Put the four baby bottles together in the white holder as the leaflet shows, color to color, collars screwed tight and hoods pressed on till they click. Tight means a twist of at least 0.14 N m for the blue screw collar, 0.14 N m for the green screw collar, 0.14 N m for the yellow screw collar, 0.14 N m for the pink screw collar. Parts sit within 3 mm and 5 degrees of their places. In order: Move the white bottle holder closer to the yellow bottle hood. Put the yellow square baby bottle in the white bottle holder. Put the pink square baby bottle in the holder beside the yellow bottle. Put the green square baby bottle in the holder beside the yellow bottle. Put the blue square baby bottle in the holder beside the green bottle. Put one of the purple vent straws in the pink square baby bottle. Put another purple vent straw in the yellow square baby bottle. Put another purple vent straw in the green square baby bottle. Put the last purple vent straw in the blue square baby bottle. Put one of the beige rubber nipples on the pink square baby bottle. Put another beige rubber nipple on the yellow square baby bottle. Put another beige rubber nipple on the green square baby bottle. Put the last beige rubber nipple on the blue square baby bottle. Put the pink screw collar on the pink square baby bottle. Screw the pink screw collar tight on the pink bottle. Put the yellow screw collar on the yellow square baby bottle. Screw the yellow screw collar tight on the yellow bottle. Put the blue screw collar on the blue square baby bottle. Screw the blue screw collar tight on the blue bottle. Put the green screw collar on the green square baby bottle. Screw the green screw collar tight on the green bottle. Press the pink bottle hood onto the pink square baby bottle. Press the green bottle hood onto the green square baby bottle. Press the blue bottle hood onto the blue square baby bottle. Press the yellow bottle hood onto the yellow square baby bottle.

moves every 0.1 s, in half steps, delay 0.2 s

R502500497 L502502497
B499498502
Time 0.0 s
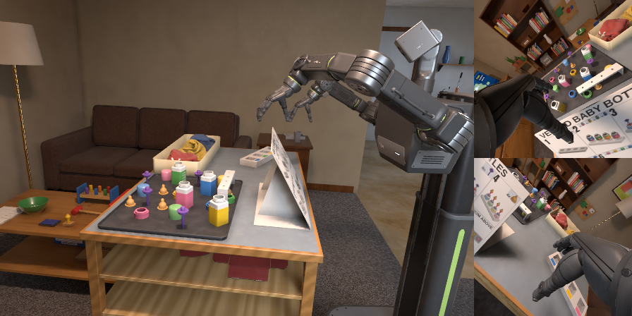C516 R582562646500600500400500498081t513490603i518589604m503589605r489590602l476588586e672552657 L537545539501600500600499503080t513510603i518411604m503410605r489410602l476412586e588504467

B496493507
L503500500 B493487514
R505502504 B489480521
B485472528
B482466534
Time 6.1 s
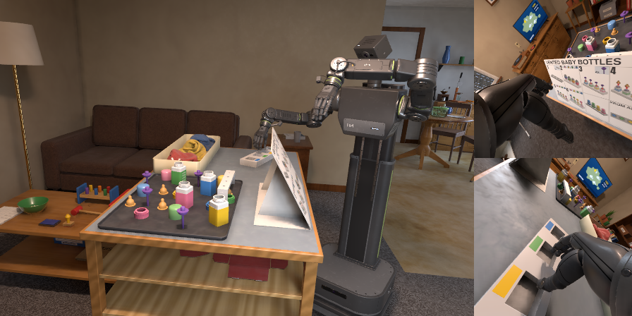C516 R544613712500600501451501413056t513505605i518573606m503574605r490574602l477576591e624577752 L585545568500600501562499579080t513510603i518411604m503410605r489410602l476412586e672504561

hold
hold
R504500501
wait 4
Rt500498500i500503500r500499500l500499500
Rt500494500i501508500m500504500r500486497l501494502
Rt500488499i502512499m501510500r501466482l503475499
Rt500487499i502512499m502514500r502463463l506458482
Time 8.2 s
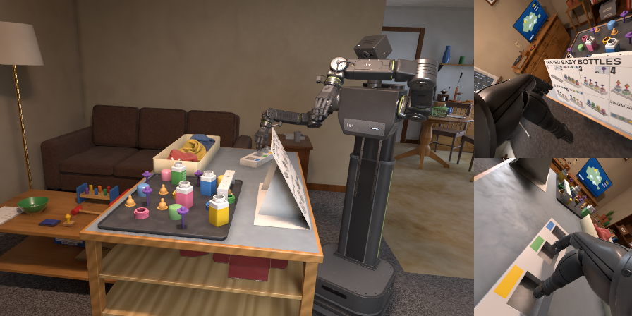C516 R545614712500600501451501413075t512495604i520580606m505584606r492533556l482533550e625577752 L585545568500600501562499579080t513510603i518411604m503410605r489410602l476412586e672504561

R505538496t500505500m500495500
R504538498t500509500i500496500r500501499l500500499
R503532500t500502500i500499500m500498500l501500500
R504526501t500506500i500497500m500497500
R504516501t501517498i500491499m500490498r500500498l500500498
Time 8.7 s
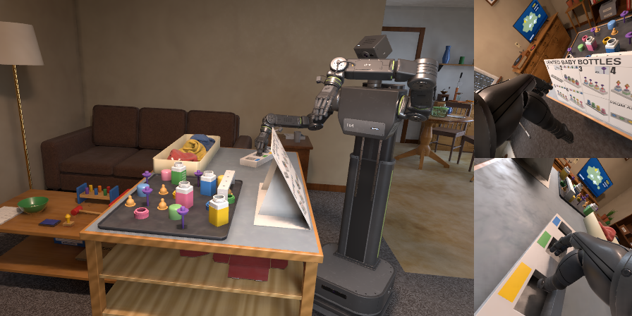C516 R545622711500600500451500413054t512507605i520573606m505574606r492534555l482533550e626580751 L585545568500600501562499579080t513510603i518411604m503410605r489410602l476412586e672504561

R503510500t500504500i500496500m500495500r500500501l499500500
Rt500500501i500494500m500493500r500500501l500500501
Rt500497500i500491500m500491500
Rt501509499i500496500m500496500l501500500
Rt502524494i499491498m500492497r500500497l500500498
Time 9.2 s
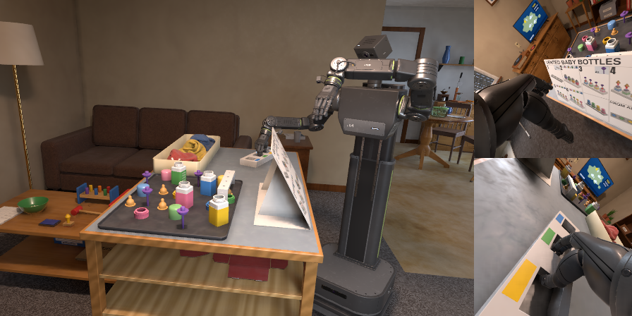C516 R545625711500600500451500413041t512512605i520565605m505565605r492534555l482533550e626582750 L585545568500600501562499579080t513510603i518411604m503410605r489410602l476412586e672504561

Rt503536488i498486496m499487495l501500498
Rt503535488i498484496m499486495l501500498
R502490501t503535487i499482495m499483494r500500498l501500498
R500472500r500500498l500500498
R492454491500498500500r500500498l500500498
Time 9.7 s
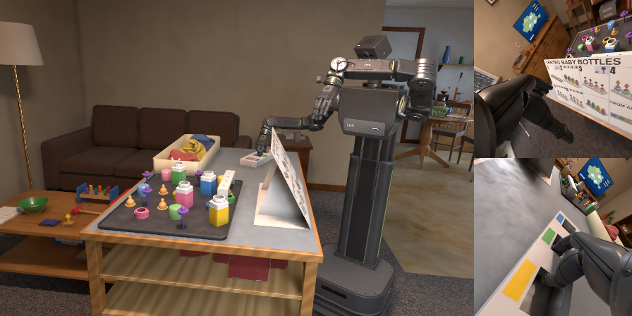C516 R545625711500600500451500413034t512516604i519563605m505563605r492534553l483533548e626582750 L585545568500600501562499579080t513510603i518411604m503410605r489410602l476412586e672504561

R477440474500494500500r500500498l500500498
R457436457500488500500
R437450441500482500500i498482495r500500498l500501498
R423468430499478502500
R416484422499476502500
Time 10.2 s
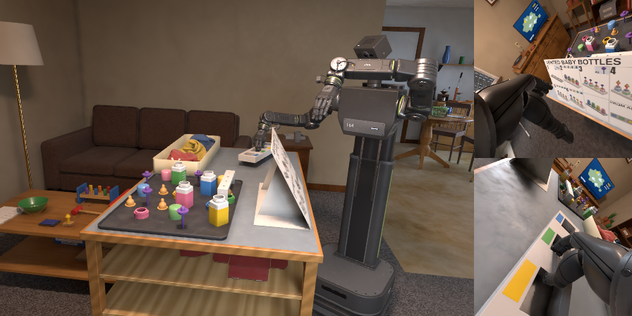C516 R540616707500600500455500411034t512516604i520562605m505563605r492534550l482533545e621579751 L585545568500600501562499579080t513510603i518411604m503410605r489410602l476412586e673504561

R413490423499476502500r500501499l500501499
R415492424499478502500
R416492422500478503500
R414492421500478503500e381458451
R414494421500478503500t504535487r499501499e380448443
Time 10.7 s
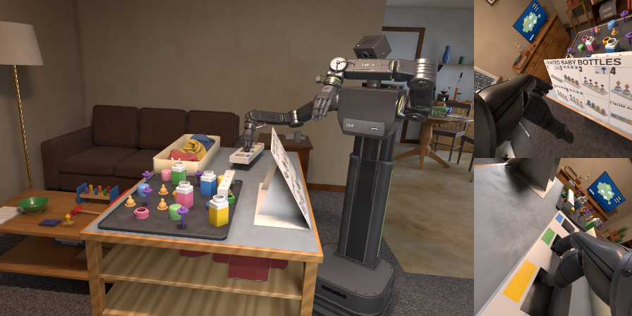C516 R522614691501600500470500405034t512516604i520562605m505563605r492535548l482534543e596576746 L585545568500600501562499579080t513510603i518411604m503410605r489410602l476412586e673504561

R413494423499478502500e383438435
R418494427499478502500
R426492435499480504500
R432494447499484504500
R437498454499486504500
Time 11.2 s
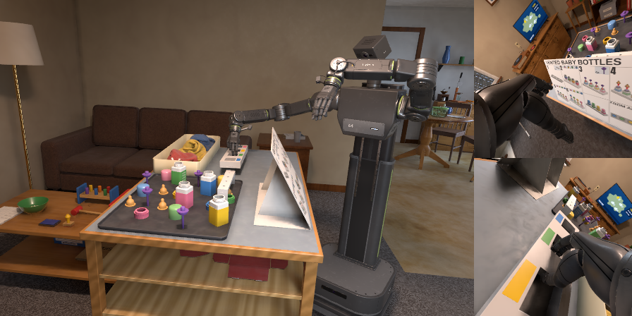C516 R503615673502600500488500401034t512516604i520562605m505563605r491535547l482535543e568564731 L585545568500600501562499579080t513510603i518411604m503410605r489410602l476412586e673504561

R445504457499486504500
R461510462
R481514473500494503500
R495510484
hold
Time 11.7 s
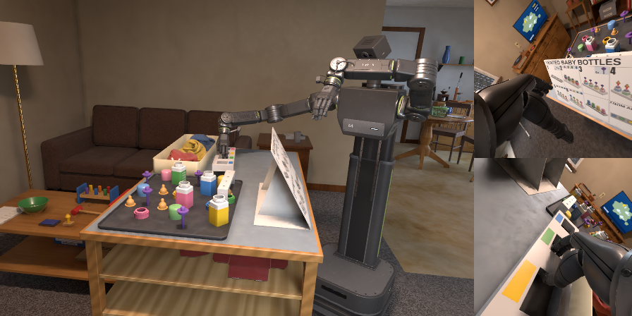C516 R492618665500600500496500400034t512516604i520562605m505563605r491535547l482535543e559567715 L585545568500600501562499579080t513510603i518411604m503410605r489410602l476412586e673504561

hold
hold
hold
R503494500
hold
R502498497
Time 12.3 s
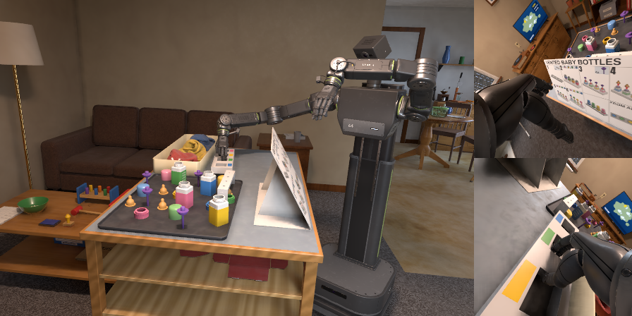C516 R492619664500600500497500400034t512516604i520562605m505563605r491535547l482535543e559568714 L585545568500600501562499579080t513510603i518411604m503410605r489410602l476412586e673504561

R499508492500500503500
R496516489502502504500
R495518491
R496516492
R501512496500500503500
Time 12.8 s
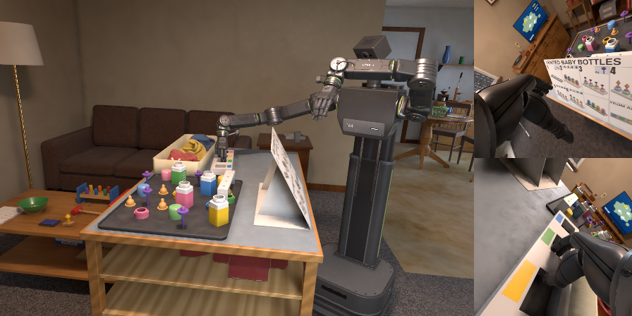C516 R491621663499600500497500400034t512516604i520562605m505563605r491535547l482535543e558569712 L585545568500600501562499579080t513510603i518411604m503410605r489410602l476412586e673504561

R502512497t502521495i499490498m500490497
R504508501t500502500i500499500m500499500
Rt500499500i500501500m500501500
Rt500499500i500502500m500502500
Rt500499500i500502500m500502500
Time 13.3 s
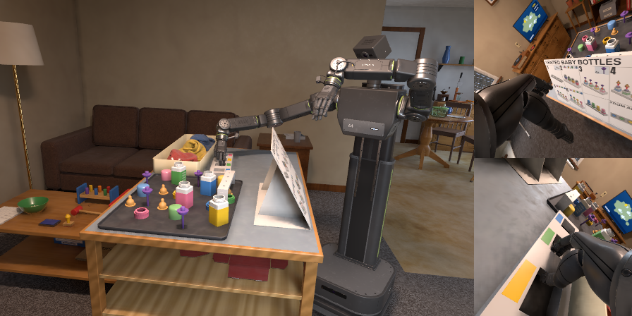C516 R490624662497600500496500400037t512514605i520563605m505564605r491535547l482535543e558571709 L585545568500600501562499579080t513510603i518411604m503410605r489410602l476412586e673504561

Rt500498500i500502500m500502500
Rt500492500i500507500m500507500r500499502l500499502
Rt500491500i500509500m500509500r500499503l500499503
Ri500506500m500506500
Rt501498500r500499505l501499504
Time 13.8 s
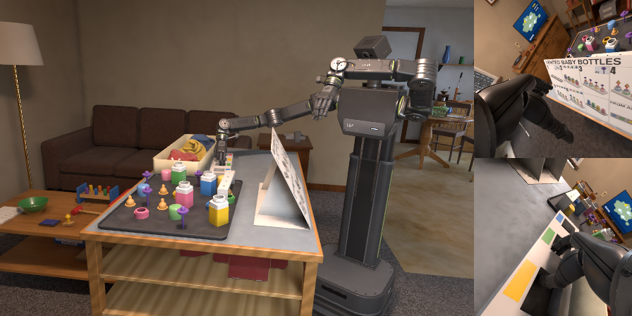C516 R490625662498600501496500400045t512511605i520568605m505568605r491535548l482534544e558571709 L585545568500600501562499579080t513510603i518411604m503410605r489410602l476412586e673504561

R503492500
R503476500r500500504l501500503
R504454501r500500502
R504432501l500500501
R509414502500502500500e496450532
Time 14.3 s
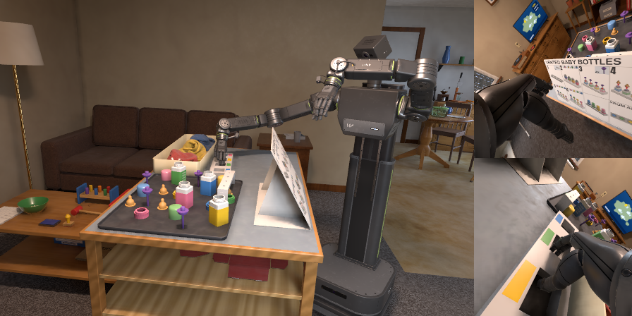C516 R490623662497600501496501400056t513505605i520574605m505574605r491534554l482533549e558571709 L585545568500600501562499579080t513510603i518411604m503410605r489410602l476412586e673504561

R519404502e499438544
R529396505500506500500
R541388506498510499500
R550378503498514499500
R560376498498514499500e523302556
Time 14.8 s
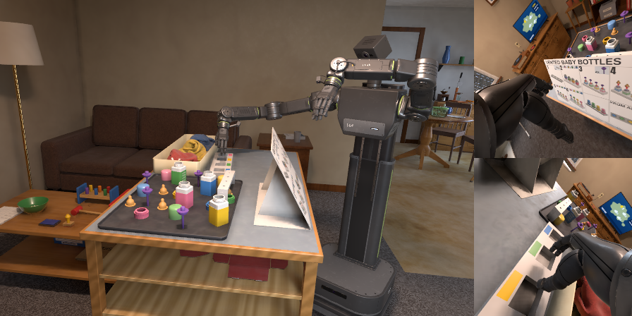C516 R492604663497600501494501400056t513505605i520574605m505574605r491534555l482533550e559557720 L585545568500600501562499579080t513510603i518411604m503410605r489410602l476412586e673504561

R565376494500514497500
R567378501498518496500
R567378508498520496500
R564378509498518496500e561386522
R562378508498518496500e562400518
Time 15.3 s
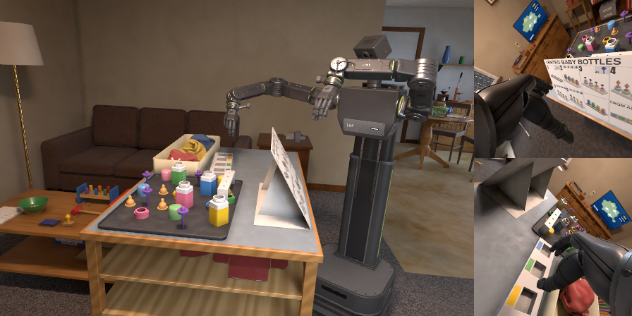C516 R503579662497600501483501401056t513505605i520574605m505574605r491534555l482533550e566521730 L585545568500600501562499579080t513510603i518411604m503410605r489410602l476412586e673504561

R562376505500516497500
R563378503498516499500e559438518
R560382504498516499500e557452518
R556392506498514499500e552458515
R548408507500512497500e544464509
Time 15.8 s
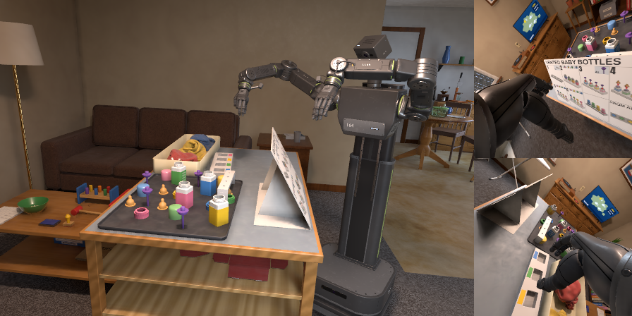C516 R515556663499600501472500404056t513505605i520574605m505574605r491534555l482533550e576505733 L585545568500600501562499579080t513510603i518411604m503410605r489410602l476412586e673504561

R538428504500510497500e528480506
R527450501e515494507
R517468501500504500500e505502506
R512482501
hold
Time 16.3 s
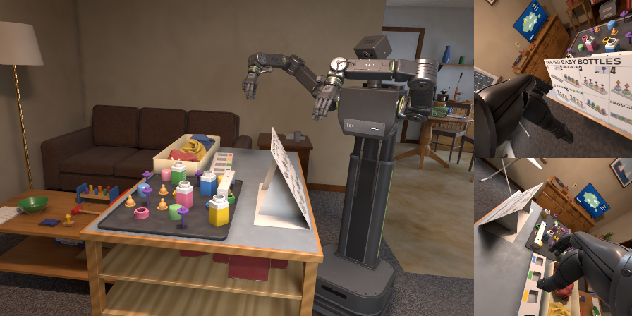C516 R523537664500600500464500407056t513505605i520574605m505574605r491534555l482533550e585499736 L585545568500600501562499579080t513510603i518411604m503410605r489410602l476412586e673504561

hold
hold
hold
hold
B500502499
B501505496
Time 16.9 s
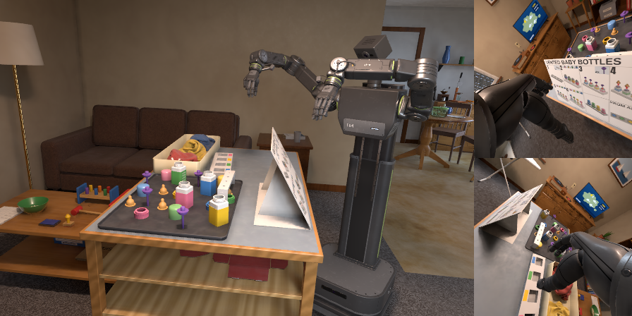C516 R525535664500600501463500407056t513505605i520574605m505574605r491534555l482533550e585500736 L585545568500600501562499579080t513510603i518411604m503410605r489410602l476412586e673504561

B503510492
B504514488
B505518485
B506522482
B508526479
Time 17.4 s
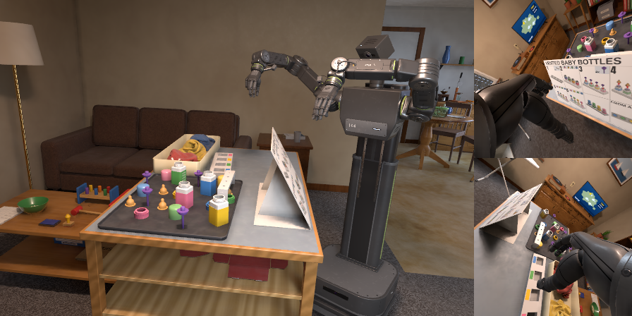C516 R528535664500600501460500408056t513505605i520574605m505574605r491534555l482533550e591500734 L586545566500600501564499577080t513510603i518411604m503410605r489410602l476412586e673504556

B509530475
R503500500 B510534472
B511538469
B512541467
B513544464
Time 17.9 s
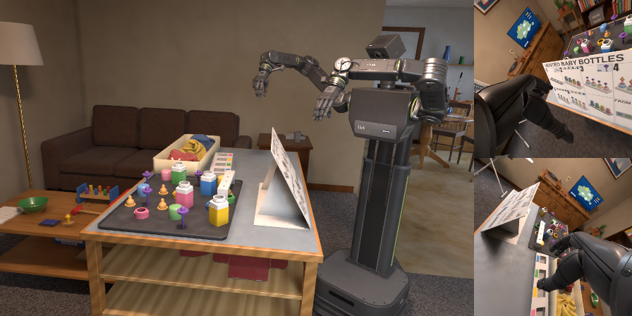C516 R537535664500600500453500412056t513505605i520574605m505574605r491534555l482533550e604500729 L586545562500600501571499571080t513510603i518411604m503410605r489410602l476412586e672504546

B514547461
B516551458
B517554455
B518557453
B518559451
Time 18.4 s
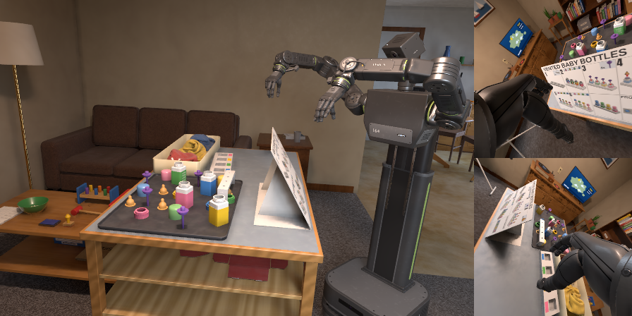C516 R554535662500600500439500421056t513505605i520574605m505574605r491534555l482533550e633500714 L586545553500600500581499558080t513510603i518411604m503410605r489410602l476412586e668504522

B519561450
B520563448
B521565446
B522567444
B522569443
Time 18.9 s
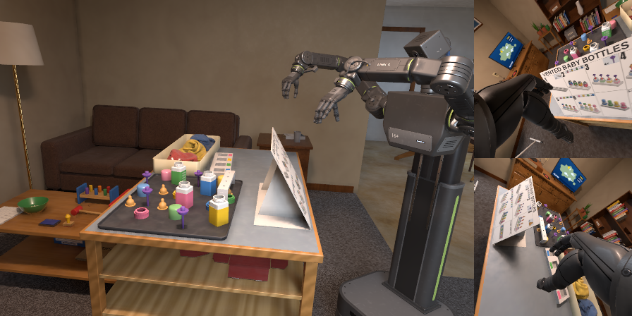C516 R572535656500600500426500432056t513505605i520574605m505574605r491534555l482533550e655500697 L585545543501600500590499544080t513510603i518411604m503410605r489410602l476412586e661504501

B522570442
B523571441
B523572440
B523573440
B524573440
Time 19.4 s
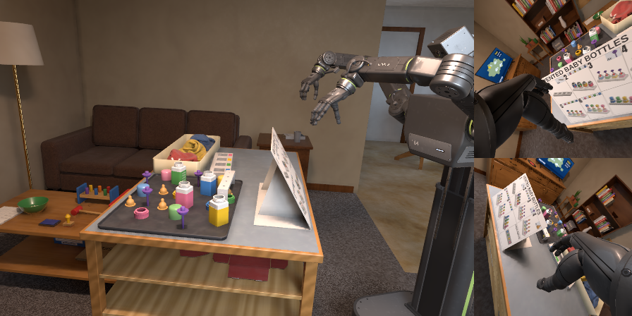C516 R595535644500600501412500452056t513505605i520574605m505574605r491534555l482533550e687500660 L580545531501600500598499521080t513510603i518411604m503410605r489410602l476412586e643504470

B524573440
B524572440
B523572440
B523572440
B523571441
